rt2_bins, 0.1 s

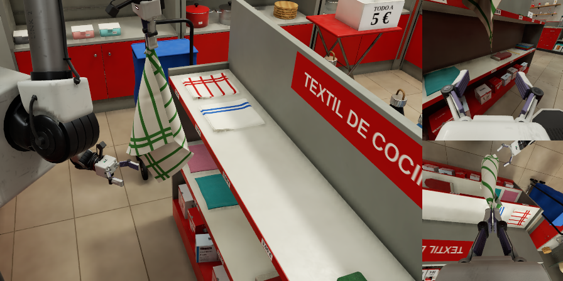R 504 -175 1266, 14 0 -99, 50 87 7, 2. L 499 -52 733, 0 -100 0, -100 0 0, 90. Camera -372 -755 1686, 74 33 -59, 43 -90 3

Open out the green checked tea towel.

0 128 128 128 128 128 128 253 128 128 128 128 128 128 16
